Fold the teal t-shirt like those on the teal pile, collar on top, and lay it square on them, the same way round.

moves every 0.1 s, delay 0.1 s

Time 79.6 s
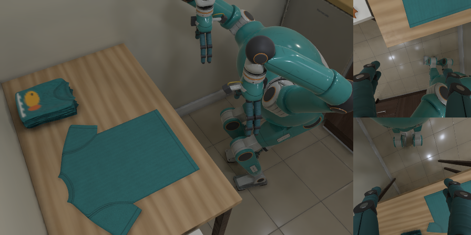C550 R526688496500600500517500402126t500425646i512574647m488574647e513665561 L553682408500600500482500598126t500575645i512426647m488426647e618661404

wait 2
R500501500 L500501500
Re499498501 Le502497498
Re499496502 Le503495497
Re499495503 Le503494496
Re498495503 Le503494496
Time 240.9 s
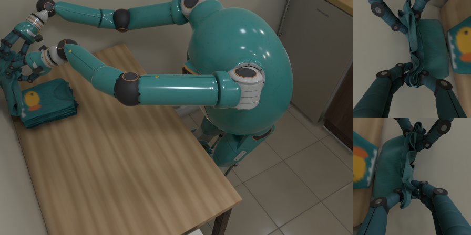C550 R348686479445541427476409467003t500485647i512505647m488507647e445691545 L361686455409541495541591502000t500511646i512494647m488494647e470657408

hold
hold
hold
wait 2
R500505500 L500504499
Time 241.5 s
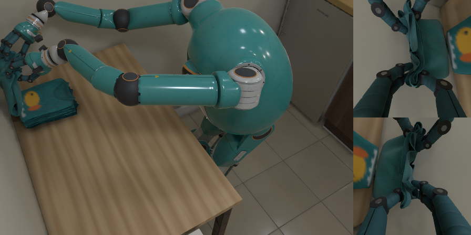C550 R348686479445541427476409467003t500485647i512505647m488507647e445691545 L361686455409541495541591502000t500511646i512494647m488494647e470657408

R501510499 L501509497
R501513498 L501512497500499499500
R500511498501499499500 L501511498
R501511499 L502511500500500499500
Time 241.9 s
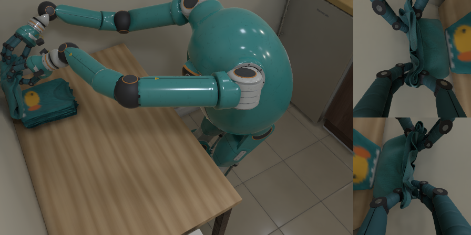C550 R348690478445541427476409467003t500485647i512505647m488507647e446693545 L361690454409541494541591503000t500511646i512494647m488494647e469659408

R502510500501500499500 L503510500
R504510502502500499500 L505509502500500498500
R507507503502500499500 L508508503500500497500
R510507505502500498500 L511507505501500497500
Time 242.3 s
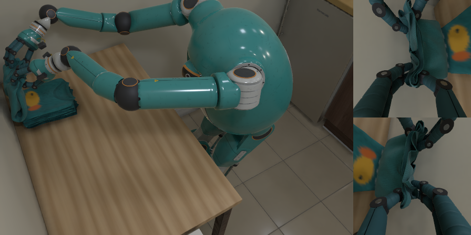C550 R349694479447544428474410465003t500485647i512505647m488507647e446695545 L363694455410543494543590502000t500511646i512494647m488494647e469661407

R512508506503500498500 L512507506501500497500
R512508506503500498500 L511508506500500496500e500497500
R511509507503500498500 L511508506500500496500e500497500
R511508507502500498500 L511508506500500497500e500499500
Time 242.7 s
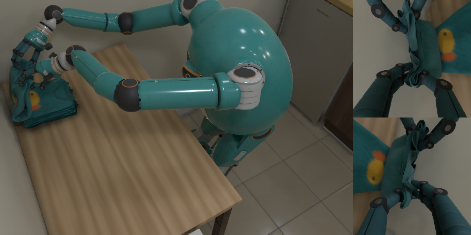C550 R355698481448548430472412461003t500485647i512505647m488507647e448698550 L368698457412548495548588503000t500511646i512494647m488494647e470661406

R512509506503500498500 L511510506500500496500
R512509506503500498500 L512510506500500496500
R511510506503500497500 L512510506500500496500
R511510507503499497500 L511510506501500496500
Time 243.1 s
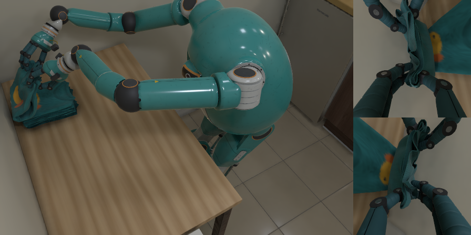C550 R360702484449552432469415458003t500485647i512505647m488507647e451700554 L373702460415552495552585503000t500511646i512494647m488494647e470661406

R511511507503499498500 L511511506501500496500
R511512506503500498500 L511512507500500496500
R511512506503500498500 L511512507500500496500
R510512506503500498500 L511512506500500496500
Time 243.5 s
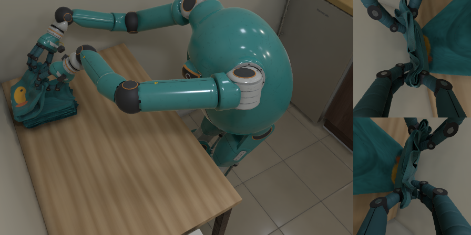C550 R365707487451557434466418454003t500485647i512505647m488507647e453702558 L378707463418557495557582504000t500511646i512494647m488494647e470663406

R510513506503500497500 L510513506500500496500
R509513505503500497500 L509513506500500496500
R509513505503500498500 L509513505500500497500
R509513505503500498500 L509512505500500497500e500502502
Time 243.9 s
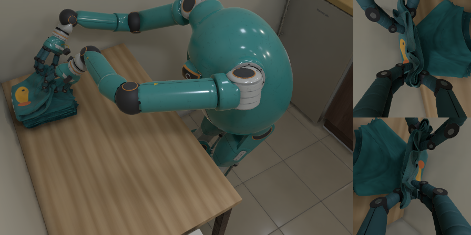C550 R369713489453561436463421451003t500485647i512505647m488507647e456704561 L382713465422562495562579504000t500511646i512494647m488494647e469665407

R508513504503500498500 L508512504500500496500e500501503
R507512504503500498500 L507512504501500496500e500503502
R507512504503500498500 L507513503500500497500
R506512503503499498500 L507513503500500497500
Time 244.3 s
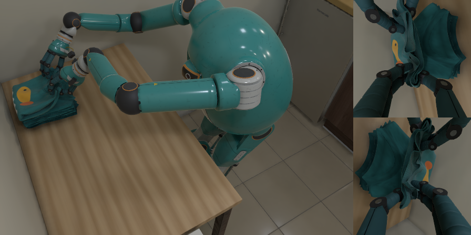C550 R372718491455565439461424448003t500485647i512505647m488507647e458706564 L386718467425566496565575504000t500511646i512494647m488494647e469666408

R505510503503499498500 L505511503500500497500
R504510503503500498500 L504510502500500497500
R504510502502500498500 L504509502500500497500
R504509502502500498500 L504509502500499497500
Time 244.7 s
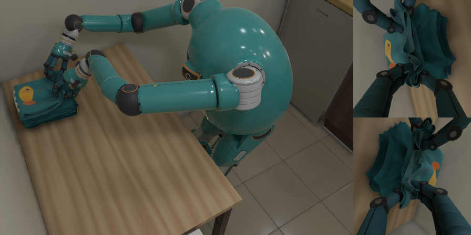C550 R375723492457569442459428444003t500485647i512505647m488506647e459707565 L388723468427569496569573504000t500511646i512494647m488494647e469669409

R503509502502500498500 L503508502500500497500
R502508501502500499500 L502508501501500497500
R502508501502500499500 L502507500
L502505501500500499500
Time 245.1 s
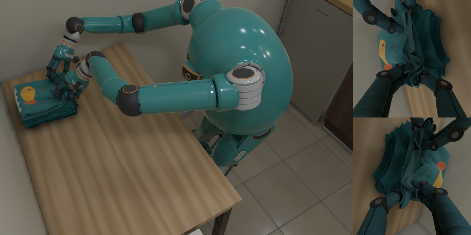C550 R376726493458571443458430443003t500485647i512505647m488506647e460707565 L389727469430572496571570505000t500511646i512494647m488494647e469670410

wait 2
R500503500
hold
Rm500485493 L499500499i500515493
Rt500518492i500490495m500490495 L498499499t500485493i500510495m500510495
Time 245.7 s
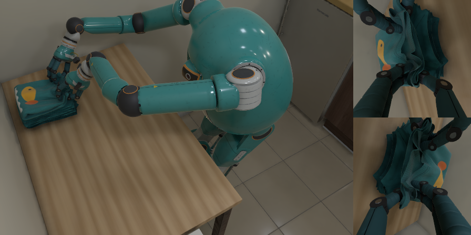C550 R376727493458571444458430442003t500485647i512505647m488506647e460708565 L390727469430572496572570505000t500511647i512494647m488494647e469671410

R499501499t500509496i500500498m500498498 L497498500t500493497i500502498m500502498
R498500498t500499498i500510500m500508500 L497497500t500505498i500491499m500491499
R498499498t500502498i500506500m500505500 L496496500t500500499i500496500m500496500
R498498498t500493498i500514500m500513499 L496496499t500509499i500488499m500488499
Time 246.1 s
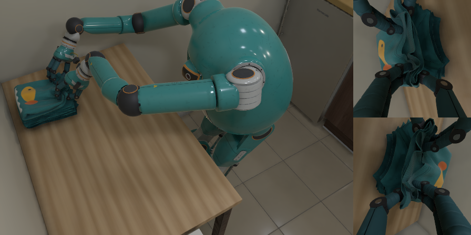C550 R376727493459572444457430442006t500485647i512508646m488509647e460708565 L389727469431572496572569505003t500512646i512492647m488491647e469671410

R498497497t500497499i500508500m500508499 L496496500t500505500i500494500m500494500
R498496496t500488500i500512500m500513500 L495495500t500512500i500488500m500488500
R497496496t500495500i500504500m500505500 L495495500t500504500i500496500m500496500
R497495496t500489500i500510500m500510500 L495495500t500510500i500490500m500490500
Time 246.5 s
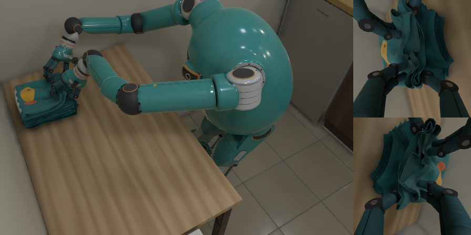C550 R375726491459572444457430442023t500480645i512520646m488520646e458707564 L387725469431572496572570505020t500519645i512482646m488482646e469670411

R497495495t500495500i500504500m500504500 L495495500t500503500i500496500m500496500
R497495496t500488500i500512500m500511500 L495495500t500511500i500488500m500489500
R497495497t500496500i500504500m500504500 L496496500t500503500i500496500m500496500
R498496498t500489500i500511500m500511500 L498497501t500511500i500489500m500489500
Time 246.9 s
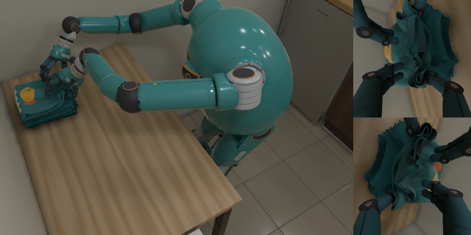C550 R374724490459572444457430442041t500470645i512528647m488528646e457705562 L385723469431572496572569505036t500528645i512474647m488474646e469669412

R500498500t500497500i500504500m500504500 L500498500t500503500i500497500m500496500
R503499503t500491500i500510500m500509500 L503499500t500511500i500489500m500489500
R504499505t500497500i500504500m500504500 L506499501t500503500i500496500m500497500e500495497
R505499507t500494500i500506500m500506500 L508499502t500508500i500492500m500492500
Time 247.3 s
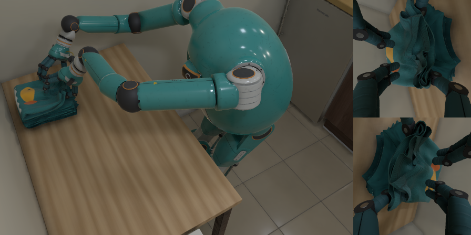C550 R374723489459572444457430442057t500462645i512536647m488536646e457705562 L385722469431572496572570505053t500536646i512466647m488465647e469669412

R506499507t500495500 L509499501i500495500
R506500507t500495500i500503500 L509500501
R506500507t500496500 L509499501
R506500507 L509499502
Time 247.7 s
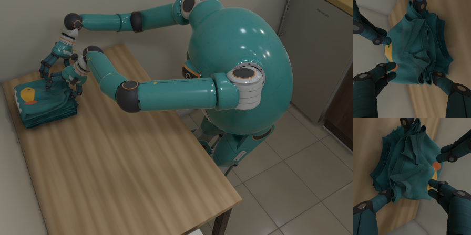C550 R376722492459572444457430442066t500458645i512542647m488542646e458705565 L388721470430572496572570505067t500543646i512459647m488458647e469667410

R506500507t500496501 L509500503
R507500507 L509500503
R506500507 L509499502
R506500507 L510499501
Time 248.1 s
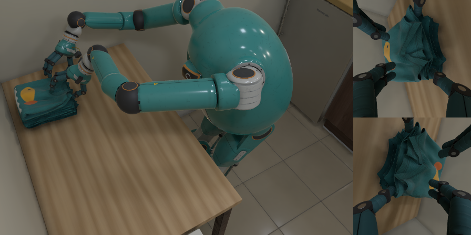C550 R379722495459572444457430442069t500456646i512542647m488542646e461706568 L392721471430572496572570505068t500543646i512458647m488458647e469667409

R506499507t500501500 L510499501
R507498507 L510500502
R507499507t500502499 L509500502
R504500504 L505500501
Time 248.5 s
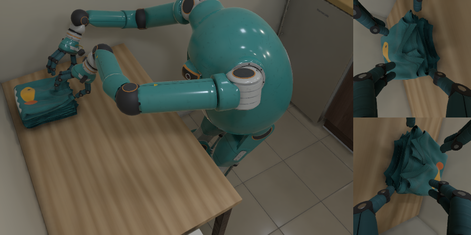C550 R382721499459572444457430442070t500455646i512542647m488542646e463706572 L397720471431572496572570505068t500543646i512458647m488458647e469667407

R501500501 L502500501
hold
L500500500
Ri500501500m500502500 Lt500501500i500499500m500499500
R502497500 L502497500
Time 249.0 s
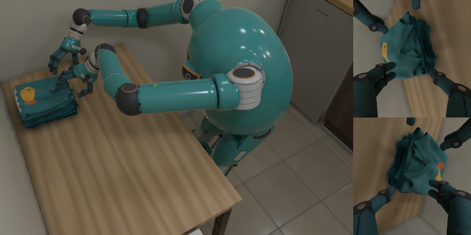C550 R383721500459572444457430442069t500456645i512542647m488542646e464706573 L398720472431572496572570505068t500543646i512458647m488458647e470667407

R504494500t500499500i500502500 L504494500t500502500i500498500m500498500e500493499
R506491500 L505490500
R507488499t500497500i500503500m500503500 L506488499t500503500i500497500m500497500
R508485499 L508485497
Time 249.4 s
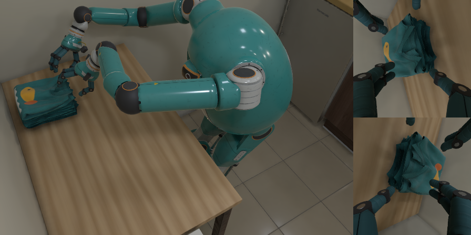C550 R385718500459572444457430442071t500455645i512544647m488543646e464705574 L400717472431572496572570505072t500545646i512456647m488456647e470664406

R508482498t500496500i500504500m500504500 L510483496t500504500i500496500m500496500
R509480496 L511480495
R509478495t500497500i500504500m500503500 L511478494t500504500i500496500m500496500
R510475494501503499500t500496500i500504500m500504500 L511477492500500498500t500503500i500496500m500496500e503483489
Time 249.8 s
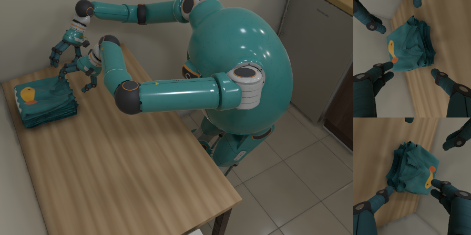C550 R389710498459572444457430442078t500452645i512547647m488547646e463703575 L405709470430572496572570505079t500549646i512453647m488453647e470660403

R510474493502506498500 L511476489500499497500t500503500i500496500e504481488
R510473491502506498500t500495500i500505500m500505500 L512474487500499497500t500505500i500495500m500495500
R508472491502506498500t500497500i500503500m500503500 L512474486500499497500t500503500i500497500m500497500
R508475491502506498500t500494500i500506500m500506500 L511476486500500497500t500506500i500494500m500494500
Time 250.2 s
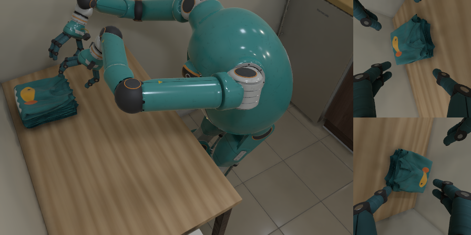C550 R393699495456574449451433444087t500447645i512552647m488551646e459697574 L410698465433574495574567505088t500553646i512448647m488448647e472653397

R507477491502505498500t500498500i500502500m500502500 L510479486500500498500t500502500i500497500m500497500
R506480493502504499500t500495500i500505500m500506500 L508482488500499498500t500505500i500495500m500495500
R505485494501503499500m500504500 L506485490
R502492497 L503492495
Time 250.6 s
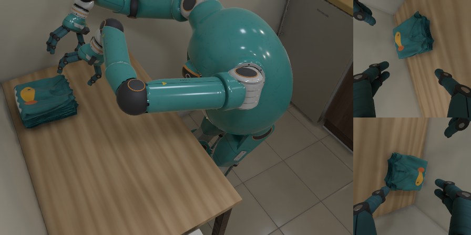C550 R396689492454576455446436446096t500443645i512556647m488556646e454690570 L414690459436576495576565506097t500557646i512444647m488444647e475648391

R500497499 L501498498
hold
hold
hold
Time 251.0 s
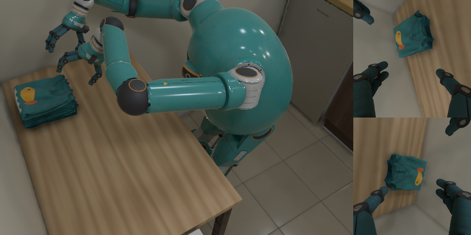C550 R396688491454577455445436447100t500441645i512558647m488558646e453689569 L414688458436576495576565506100t500559646i512442647m488442647e475646390

hold
hold
hold
hold
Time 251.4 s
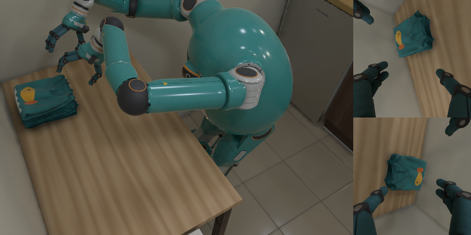C550 R396688491454577455445436447100t500441645i512558647m488558646e453689569 L414688458436576495576565506100t500559646i512442647m488442647e475646390

done
